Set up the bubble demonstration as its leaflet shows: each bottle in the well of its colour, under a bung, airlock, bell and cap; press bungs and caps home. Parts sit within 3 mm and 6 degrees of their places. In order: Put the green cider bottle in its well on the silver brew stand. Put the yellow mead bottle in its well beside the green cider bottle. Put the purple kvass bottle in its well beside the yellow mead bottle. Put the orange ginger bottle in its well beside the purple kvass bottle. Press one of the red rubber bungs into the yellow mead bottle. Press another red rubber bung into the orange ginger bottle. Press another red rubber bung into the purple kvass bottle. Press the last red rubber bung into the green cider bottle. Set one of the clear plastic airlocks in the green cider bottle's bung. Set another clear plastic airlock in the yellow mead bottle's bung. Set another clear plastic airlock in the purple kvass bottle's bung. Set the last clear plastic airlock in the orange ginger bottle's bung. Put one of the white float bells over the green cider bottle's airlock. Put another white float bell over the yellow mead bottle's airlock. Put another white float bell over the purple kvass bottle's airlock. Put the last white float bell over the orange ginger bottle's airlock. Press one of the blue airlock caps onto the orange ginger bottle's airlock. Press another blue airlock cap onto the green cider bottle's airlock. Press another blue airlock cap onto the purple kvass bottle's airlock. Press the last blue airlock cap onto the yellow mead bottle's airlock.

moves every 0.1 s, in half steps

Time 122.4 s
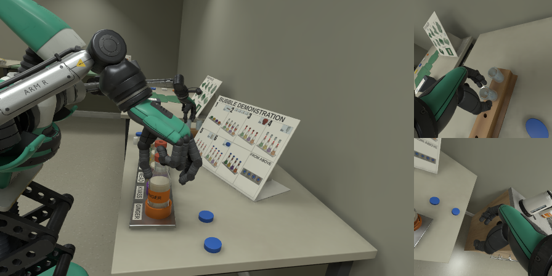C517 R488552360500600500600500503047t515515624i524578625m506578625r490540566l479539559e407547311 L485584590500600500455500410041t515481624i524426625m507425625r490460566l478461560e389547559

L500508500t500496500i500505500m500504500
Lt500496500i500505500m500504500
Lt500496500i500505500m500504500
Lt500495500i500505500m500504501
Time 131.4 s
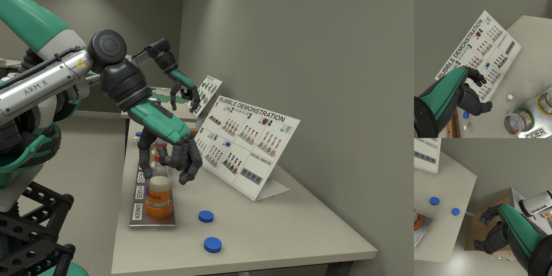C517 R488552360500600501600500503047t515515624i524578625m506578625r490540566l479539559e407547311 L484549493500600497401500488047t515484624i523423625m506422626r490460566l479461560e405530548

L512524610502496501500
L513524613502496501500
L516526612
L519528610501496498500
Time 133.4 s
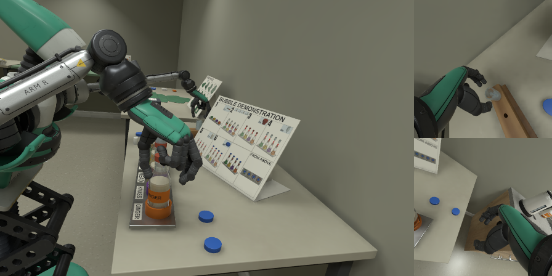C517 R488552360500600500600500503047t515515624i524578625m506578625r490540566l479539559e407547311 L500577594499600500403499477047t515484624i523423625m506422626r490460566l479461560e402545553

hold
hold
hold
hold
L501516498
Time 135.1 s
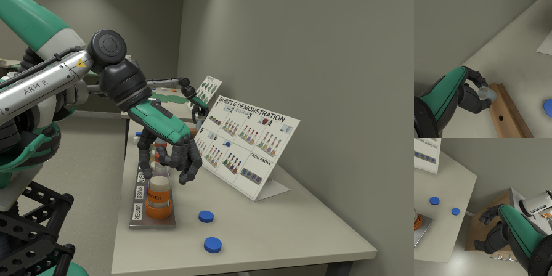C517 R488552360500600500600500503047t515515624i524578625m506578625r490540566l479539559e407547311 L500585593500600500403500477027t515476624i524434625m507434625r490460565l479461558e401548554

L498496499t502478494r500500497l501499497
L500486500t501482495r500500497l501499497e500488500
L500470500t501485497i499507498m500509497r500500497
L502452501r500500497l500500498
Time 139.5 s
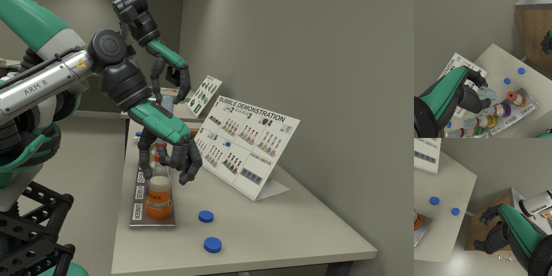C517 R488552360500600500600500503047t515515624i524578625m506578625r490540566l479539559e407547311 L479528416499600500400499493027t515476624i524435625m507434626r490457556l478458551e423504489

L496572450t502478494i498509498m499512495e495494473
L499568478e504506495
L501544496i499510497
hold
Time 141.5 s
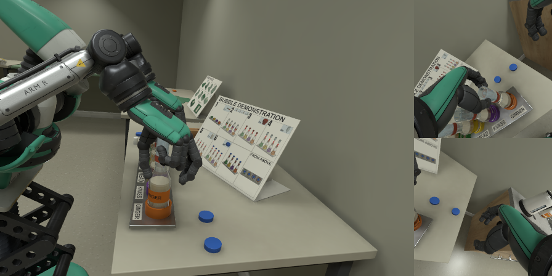C517 R488552360500600500600500503047t515515624i524578625m506578625r490540566l479539559e407547311 L479552407500600502400500494027t515476624i524435625m507434626r490457556l478458551e426508485

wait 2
L500502500t501483496
hold
Lt501487497i499505499m499507497
L500500500t500496499i500502499m500502499
Lt500501500i500499500m500499500
L500498500t500501500m500499500
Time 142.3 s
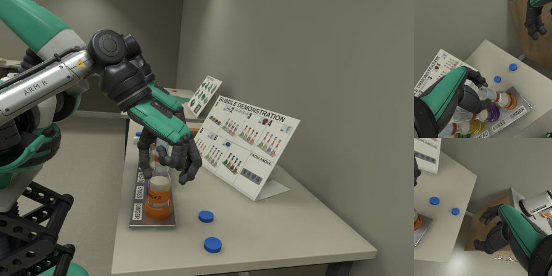C517 R488552360500600500600500503047t515515624i524578625m506578625r490540566l479539559e407547311 L479552407500600502400500494030t515478624i524434625m507433626r490457556l478458551e426508485

Lt500501500i500498500m500498500
Lt500502500i500497500m500497500
L500494500t500505500i500494500m500493500r500501501l500501501
L501470503t500508500i500490500m500490500r500500503
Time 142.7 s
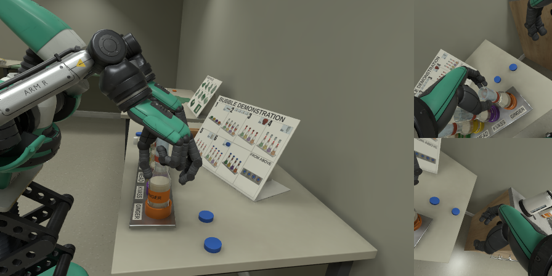C517 R488552360500600500600500503047t515515624i524578625m506578625r490540566l479539559e407547311 L479552407500600502400500494036t515480624i524430625m507429626r490457556l478458551e426508485

L505446510500498500500t500497500i500499500m500500499r500502506l501502505
L520446541500494500500t500494500i500503500r500501503l501501503e488482517
L536466574500490500500r500503504l501501505
L544494598500486500500r500502504l500501504
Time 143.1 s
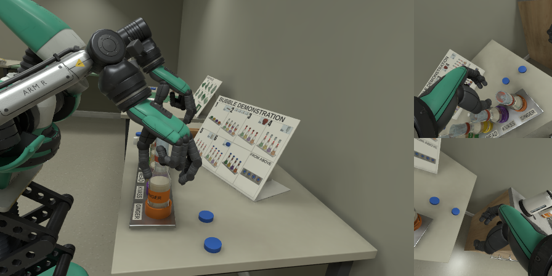C517 R488552360500600501600500503047t515515624i524578625m506578625r490540566l479539559e407547311 L483542415500600503400500491034t515478624i524429625m507429625r490459562l479460555e424505489

L542514604500486500500m500501500l500501504
L538524604500486500500e498510571
L532526602500486500500r500499501e493508568
L528528603500486500500r500499501e491512569
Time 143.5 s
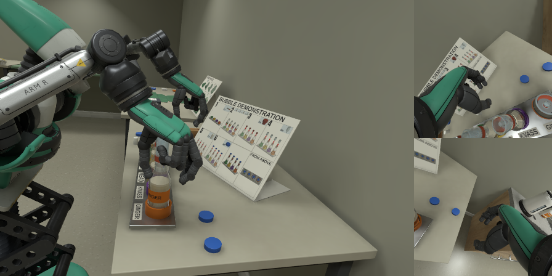C517 R488552360500600500600500503047t515515624i524578625m506578625r490540566l479539559e407547311 L492547438500600502402500479033t515477624i524430625m507429625r490460565l478461559e424507504

L525532604500486500500e489516566
L521534605500486500500
L514534605500486500500
L509532607500486500500
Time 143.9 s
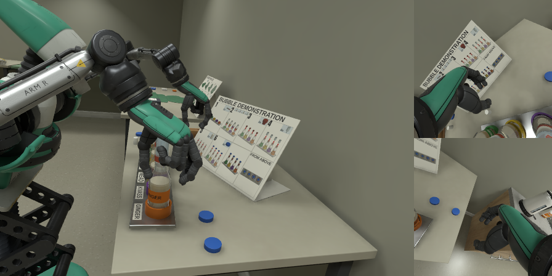C517 R488552360500600500600500503047t515515624i524578625m506578625r490540566l479539559e407547311 L496554460500600501405500470033t515477624i524430625m507430625r490460566l478461559e421511518

L506530610500486500500e471516566
L503530611500486500500e467516563
L500526610500486500500e464518561
L495528611500486500500e462522561
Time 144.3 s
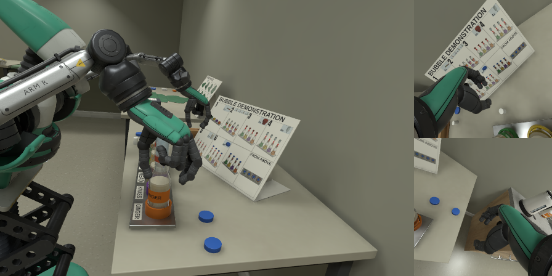C517 R488552360500600500600500503047t515515624i524578625m506578625r490540566l479539559e407547311 L497560482500600501408500461033t515477624i524430625m507430625r490460566l478461559e415515531

L491530609502486501500e461524556
L484530607502486501500e455524556
L478532605500486500500e449526556
L470530604500486500500e446524551
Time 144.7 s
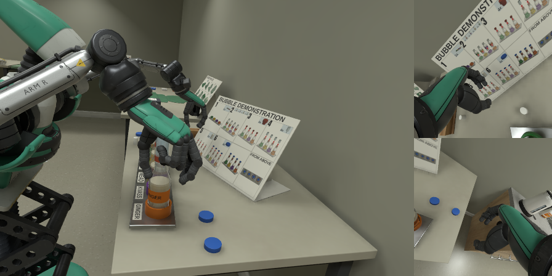C517 R488552360500600501600500503047t515515624i524578625m506578625r490540566l479539559e407547311 L494567504500600501412500452033t515477624i524430625m507430625r490460566l478461559e406520543

L466530603500488500500e443526548
L466528603500488500500
L464530602500486500500
L458532602500486500500
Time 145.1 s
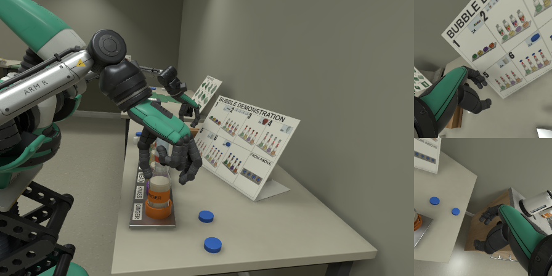C517 R488552360500600501600500503047t515515624i524578625m506578625r490540566l479539559e407547311 L487573525500600500417500444033t515477624i524430625m507430625r490460566l478461559e394526553

L452532600500486500500
L451534597500486500500e433530527
L452538595500486500500
L449540592500486500500
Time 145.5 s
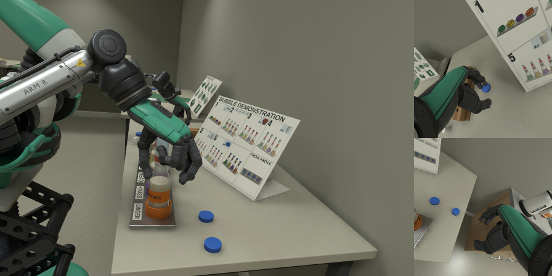C517 R488552360500600501600500503047t515515624i524578625m506578625r490540566l479539559e407547311 L478580546500600500423500436033t515477624i524430625m507430625r490460566l478461559e380534560

L447550585499488502500
L457556563499490502500
L472558539502494501500
L488540517
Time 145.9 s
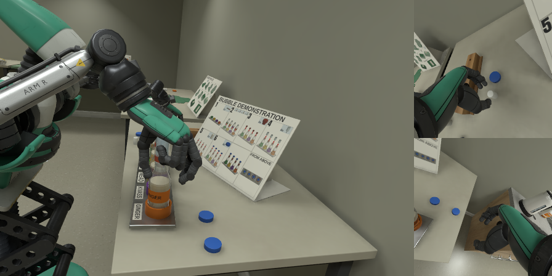C517 R488552360500600500600500503047t515515624i524578625m506578625r490540566l479539559e407547311 L470590557500600500427500432033t515477624i524430625m507430625r490460566l478461559e369542563

hold
L500502500
hold
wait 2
L504510499
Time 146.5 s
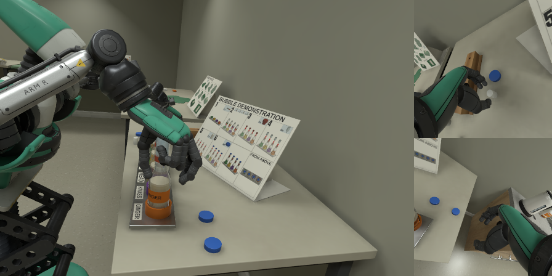C517 R488552360500600500600500503047t515515624i524578625m506578625r490540566l479539559e407547311 L470593558500600500427500432033t515477624i524430625m507430625r490460566l478461559e369542563

L507520498t500497500i500502500m500502500
L505526498t500495500i500504500m500504500
L503524499t500495500i500504500m500504500
L501516498t500495500i500504500m500504500
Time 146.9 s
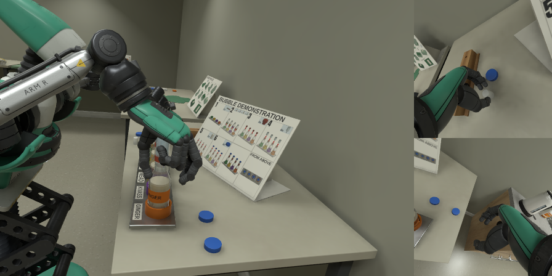C517 R488552360500600500600500503047t515515624i524578625m506578625r490540566l479539559e407547311 L471597557500600500427500432025t515473624i524433625m507433625r490460566l478461559e370543563

L502508501t500496500i500504500m500504500
Lt500496500i500504500m500504500
L500500500t500496500i500504500m500504500
Lt500495500i500504500m500505500
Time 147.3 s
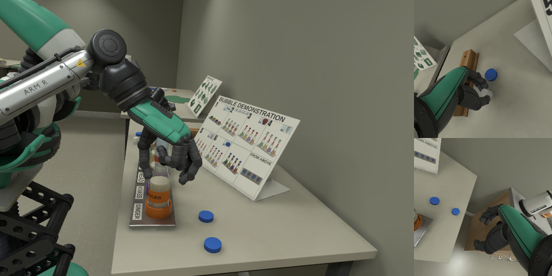C517 R488552360500600500600500503047t515515624i524578625m506578625r490540566l479539559e407547311 L471599557500600500427500432016t515469625i524439625m507437625r490460566l478461559e371543563

Lt500501500i500504500m500499500
Lt500497499i499500500m500501499
Lt500492498i499501500m499503499r500500499l501500499
Li499501499r500500497l501500497
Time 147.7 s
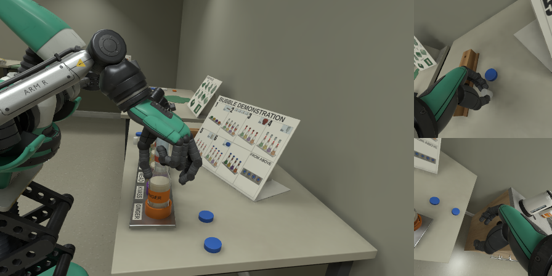C517 R488552360500600500600500503047t515515624i524578625m506578625r490540566l479539559e407547311 L471598557500600500427500432015t515468625i523439626m506437625r490460566l479461559e371543563

L500498500t500494498
L500490500t500494498i500503498m500504498r500500497l500500497
L500478500i500503499r500500497
L498466499l500499498
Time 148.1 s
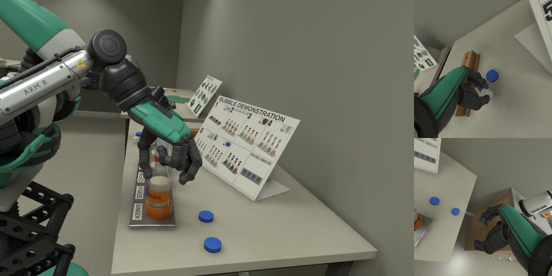C517 R488552360500600500600500503047t515515624i524578625m506578625r490540566l479539559e407547311 L471596557500600501427500432014t515467624i524439625m506438625r490460561l479461555e370543563

L498464499r500499498
L498474499l500499499
Lr500499498l500499499
Ll500499499
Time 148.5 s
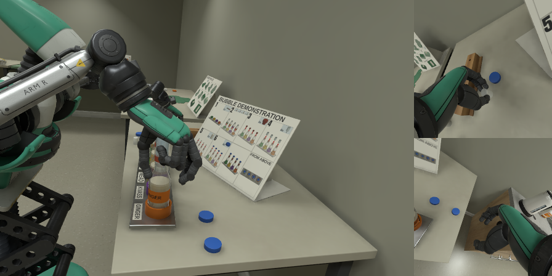C517 R488552360500600500600500503047t515515624i524578625m506578625r490540566l479539559e407547311 L471591557500600501427500432014t515467624i524439625m506438625r490459559l478460554e370542563

Lr500499499
L499496496t500493498i499503499r500499499l500500499
L497472478500504500500e501488498
Re504502501 L496446456500508500500e501480498
L495428437500512500500
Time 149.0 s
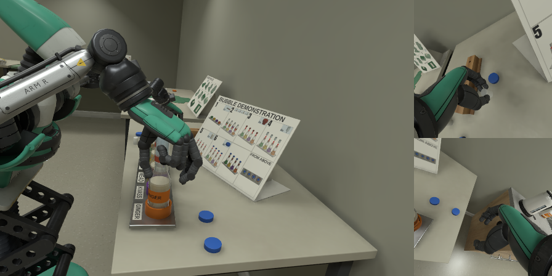C517 R488552360500600500600500503047t515515624i524578625m506578625r490540566l479539559e407547311 L471586553500600501425500434014t515467624i523439625m506438625r490458558l478459553e370540562

L493430423499516502500
L496426414500518500500t500492498m500505498r500499499l501499499
L496430409500518500500i500504499
L494430407500518500500r499499498l500499499
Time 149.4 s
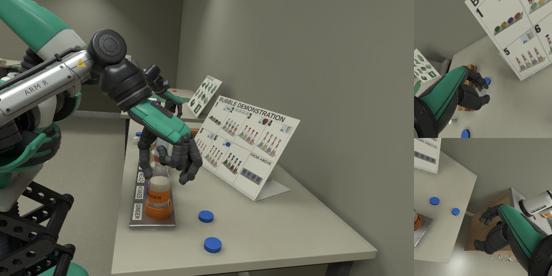C517 R488552360500600500600500503047t515515624i524578625m506578625r490540566l479539559e407547311 L469574539500600501419501441013t515467624i523440625m506438625r490457557l478459552e373535561

L494432407497518501500e529454485
L494432409497518501500
L493432411499518502500
L493434411500518500500
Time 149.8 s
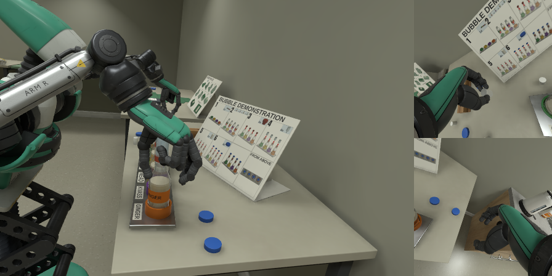C517 R488552360500600500600500503047t515515624i524578625m506578625r490540566l479539559e408548311 L468560520500600500412500452013t515467624i524440625m506438625r489457556l478458551e379526558

L496434409500518500500
L496434409498518499500e532448469
L494432409499518502500e539454467
L493436406500518500500e546464465
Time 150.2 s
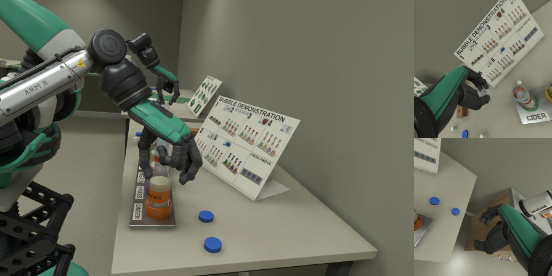C517 R488552360500600500600500503047t515515624i524578625m506578625r490540566l479539559e407547311 L466544499500600501406500465013t515467624i524440625m506438625r489457556l478458551e387516551

L495450407499520502500
L496478422498516499500
L496504446498512499500
L497514471
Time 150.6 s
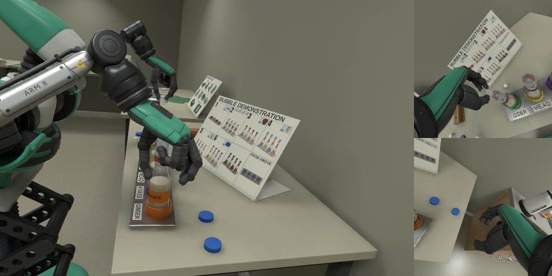C517 R488552360500600500600500503047t515515624i524578625m506578625r490540566l479539559e407547311 L465539483500600501403500476013t515467624i524440625m506438625r489457556l478458551e394512546

L499506491
hold
L498500499
hold
L500500500
L500500500
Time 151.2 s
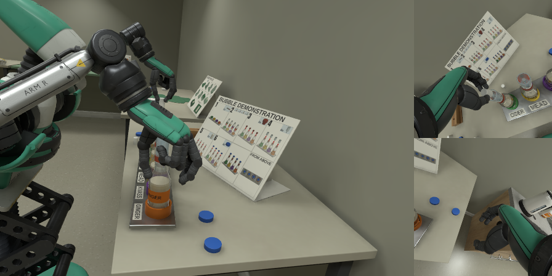C517 R488552360500600500600500503047t515515624i524578625m506578625r490540566l479539559e407547311 L465540482500600500403500477013t515467624i524440625m506438625r489457556l478458551e395512545

L501504498502500505500
L499510496506500508500
L499516496
L499520497501500503500
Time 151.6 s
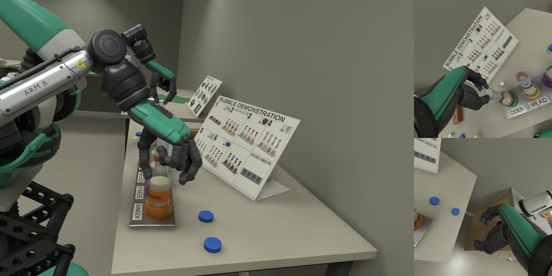C517 R488552360500600500600500503047t515515624i524578625m506578625r490540566l479539559e407547311 L465542481496600503403497477013t515467624i524440625m506438625r489457556l478458551e397511544

L500522500
L500520500
L500516500
L500510500
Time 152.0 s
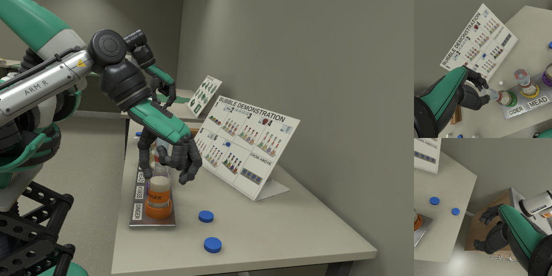C517 R488552360500600500600500503047t515515624i524578625m506578625r490540566l479539559e407547311 L465546481496600503403496477013t515467624i524440625m506438625r489457556l478458551e397513545

hold
hold
hold
L500500500t500496499i499502500m500503499
L498502499t501500500i500501500m500501500
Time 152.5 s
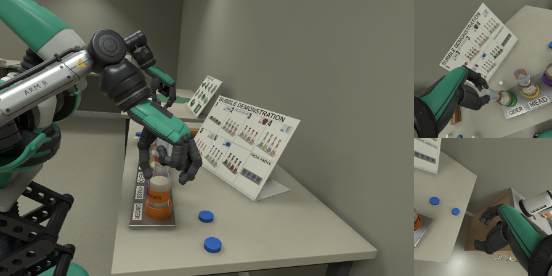C517 R488552360500600500600500503047t515515624i524578625m506578625r490540566l479539559e407547311 L465547481496600503403497477014t515467624i524440625m506438625r489457556l478458551e397513545

Lt500501500i500499500m500499500
Lt500501500i500498500m500498500
Lt500502500i500497500m500497500
L499498504t500503500i500496500m500497500
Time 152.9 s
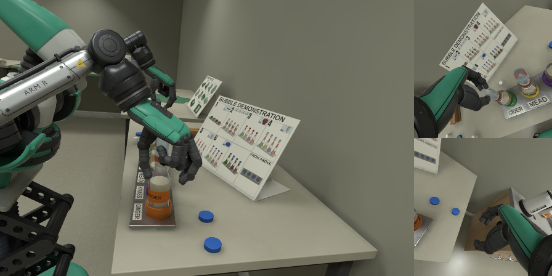C517 R488552360500600500600500503047t515515624i524578625m506578625r490540566l479539559e407547311 L465547481496600502403497477017t515469625i524439625m506436625r489457556l478458551e397513545

L493484519t500507500i500491500m500493500r500502503l501502502e483496507
L485474542i500491500m500495500r500501503l500501503
L477488572i500495500r500502507l501502505
L471514596l500501503
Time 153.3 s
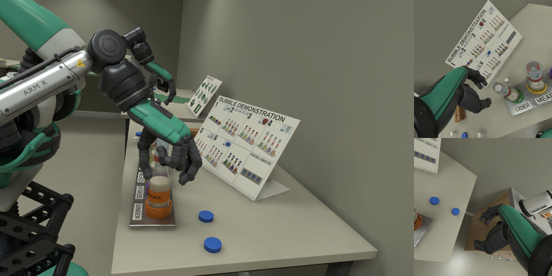C517 R488552360500600501600500503047t515515624i524578625m506578625r490540566l479539559e407547311 L462544489496600503403497477031t515476625i524429625m506430625r490459560l478460555e391515549

L469536606r500500503
L469544606501500498500r500500502l500500502
L470544604r500500502
L470542604
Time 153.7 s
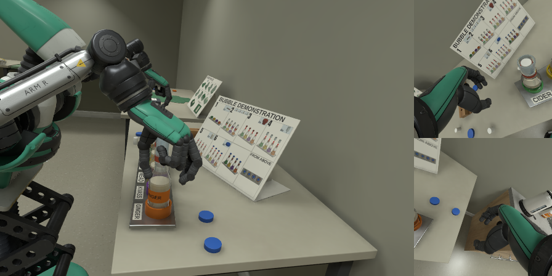C517 R488552360500600501600500503047t515515624i524578625m506578625r490540566l479539559e407547311 L456553513497600502403498477032t515476625i524429625m506430625r490459565l478460558e375530560

L470540604500500500500r500500502l501500501
L469540601l501500501
L469540601500500500500
L471540600l500500501
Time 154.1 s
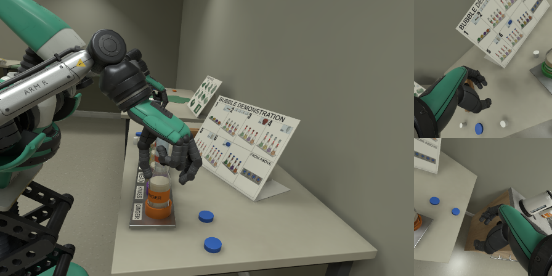C517 R488552360500600501600500503047t515515624i524578625m506578625r490540566l479539559e407547311 L450562534497600502403498477032t515476625i524429625m506430625r490459566l479461559e358543562

L471542602501500498500
L471542600e437550486
L471542602e446548483
L471540602498500499500e457542483
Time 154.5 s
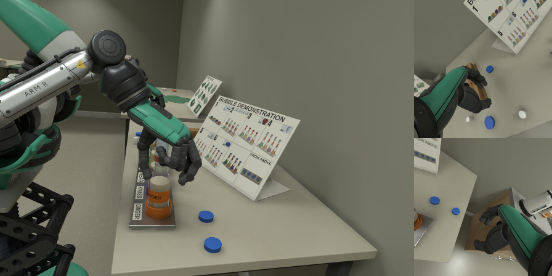C517 R488553360500600500600500503047t515515624i524578625m506578625r490540566l479539559e408548311 L445570553498600502403499477032t515476625i524429625m506430625r490459567l478461560e345553560

L468538603e457532483
L464540602e464528483
L464544602e471524486
L471540602501500498500e481518489
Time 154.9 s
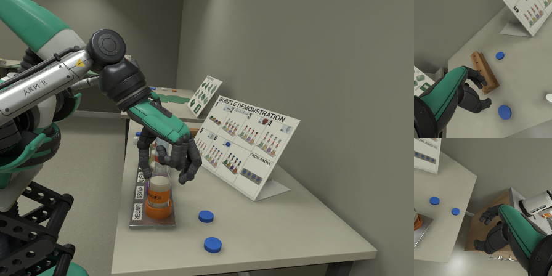C517 R488552360500600500600500503047t515515624i524578625m506578625r490540566l479539559e407548311 L438579576499600500403499477032t515476625i524429625m506430625r490459567l478461560e338559557

L471544602e486514491
L470548598501498498500
L474552580
L479554559
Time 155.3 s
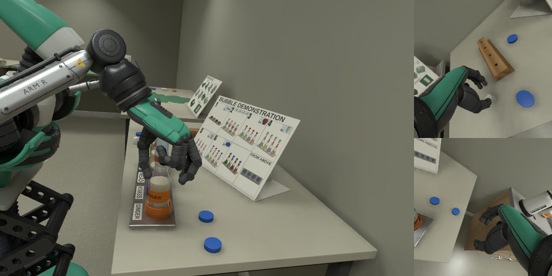C517 R488552360500600500600500503047t515515624i524578625m506578625r490540566l479539559e407547310 L433588593500600500403500477032t515476625i524429625m506430625r490459567l478461560e336561556

L489534530
L497514509
hold
hold
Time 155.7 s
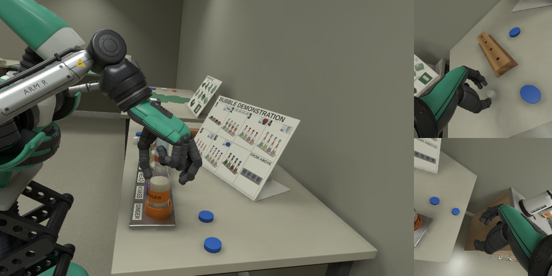C517 R488552360500600500600500503047t515515624i524578625m506578625r490540566l479539559e407547311 L432592597500600500403500476032t515476625i524429625m506430625r490459567l478461560e335561555

hold
L503512497
L504522495t500497500i500502500m500503500
L502528494t500494500i500504500m500505500
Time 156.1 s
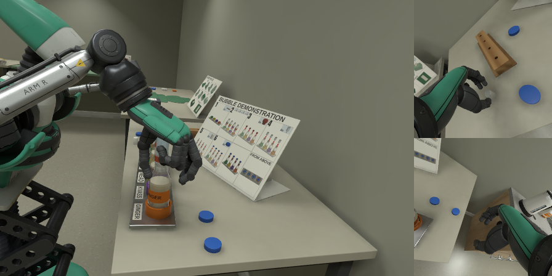C517 R488552360500600500600500503047t515515624i524578625m506578625r490540566l479539559e407547310 L432595597500600500403500476029t515475625i524431625m506431625r490459567l478461560e335561555

L501526498m500505500
L500518500t500495500i500504500m500505500
L500508500t500496500i500504500m500505500
L501502498t500496500i500504500m500505500
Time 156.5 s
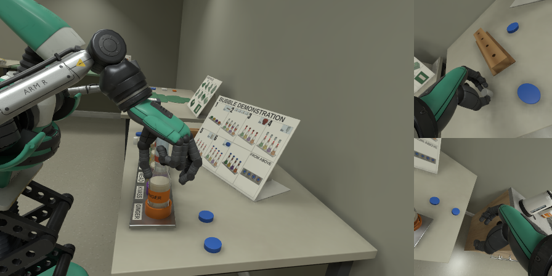C517 R488552360500600500600500503047t515515624i524578625m506578625r490540566l479539559e407547311 L433599597500600500403500476017t515469625i524436625m506438626r490459567l478461560e335562555

Lt500495500i500504501m500505500
Lt499500500i500504501m500500499
Li500505500m500499499
Li500507499
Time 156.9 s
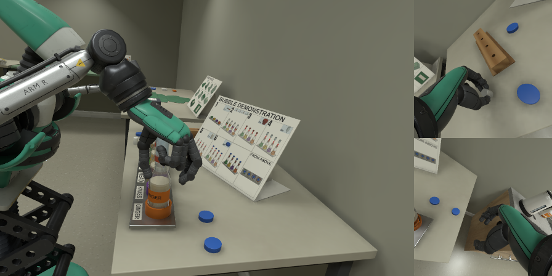C517 R488552360500600500600500503047t515515624i524578625m506578625r490540566l479539559e407547310 L433599596500600500403500476016t515470625i524440626m506438625r490459567l478461560e335562555

Lt501493498i499502499m500503499r500500499
Lt501489497i499502499m500504499r500500497l501500498
L500498500t501491498i499501499
L500490500i499503499r500500497l501500497
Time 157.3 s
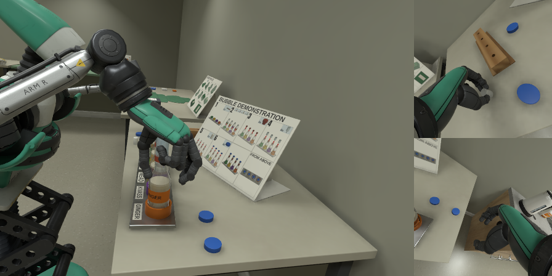C517 R488552360500600500600500503047t515515624i524578625m506578625r490540566l479539559e407547310 L433599596500600500403500476013t515467624i524440626m506438625r490459564l479461558e335562555

L500480500m500505499r500500497
L500468500r500500497l500500498
L500462500r500500497l500500498e509500505
L500472500
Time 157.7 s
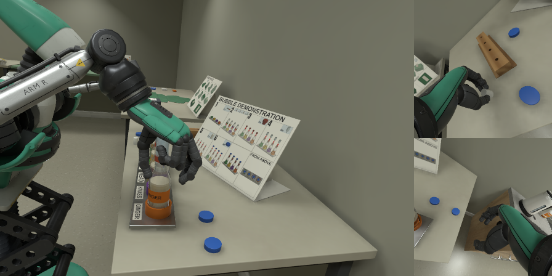C517 R488552360500600500600500503047t515515624i524578625m506578625r490540566l479539559e407547311 L433592596500600501403500476013t515468625i524441626m506438626r490460560l479460555e335561555

Lt501492498r500499498l500499498
hold
hold
L505470479500502500500
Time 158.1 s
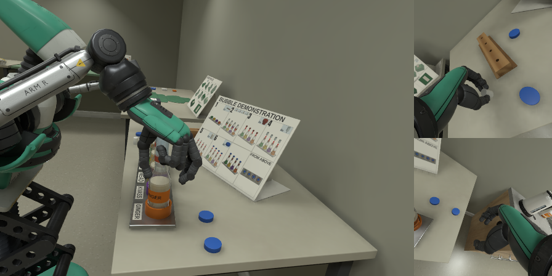C517 R488552360500600500600500503047t515515624i524578625m506578625r490540566l479539559e408548311 L433592596500600500403500476013t515467625i524441626m506438626r490459559l478459553e336561556

L513442456
L521432429500502500500m500505497r500499499
L525440411500504500500t501491498i500504499
L524448400m500506498r500499499l500499499e513498505
